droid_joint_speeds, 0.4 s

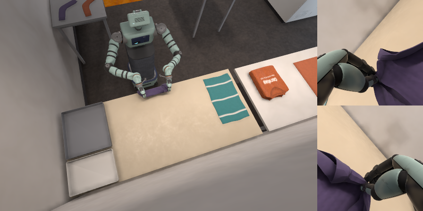R joints 84 49 -60 89 54 -73 83, 717 -132 74, 31 2 -95, 95 6 31, 0, tips 16 37 103, 19 48 106, 5 43 104. L joints 71 36 -35 87 47 -84 68, 719 120 75, 31 -3 -95, -95 7 -31, 0, tips 16 -43 102, 19 -52 107, 6 -41 103. Torso joints 136. Base. Camera 1303 -211 1430, -32 13 -94, 31 95 3

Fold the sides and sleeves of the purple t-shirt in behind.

[0.00, 0.00, 0.00, 0.00, 0.00, 0.00, 0.00, 1.00, 0.000, 0.000, 0.000, 0.000, 0.000, 0.000, 0.000, 0.000, 0.000, 0.00, 0.00, 0.00, 0.00, 0.00, 0.00, 0.00, 1.00, 0.000, 0.000, 0.000, 0.000, 0.000, 0.000, 0.000, 0.000, 0.000, 0.000, 0.000, 0.000, 0.000]
